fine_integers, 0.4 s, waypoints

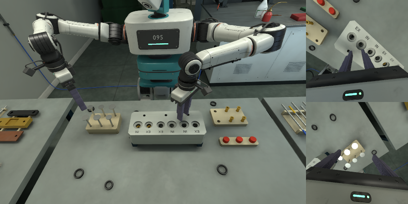R 419 -356 227, 0 0 -100, -71 -71 0, 128. L 429 121 149, 1 -1 -100, 78 -63 1, 35. Base. Camera 861 58 664, -70 -11 -71, -9 99 -7
41881,-35586,22693,-29005,11988,76,12800,42919,12144,14891,28273,13475,50,3545,0,0,0

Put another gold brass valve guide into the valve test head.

41882,-35592,22690,-29017,11993,67,12800,39141,26359,13885,28348,13527,1,3545,1,2,1
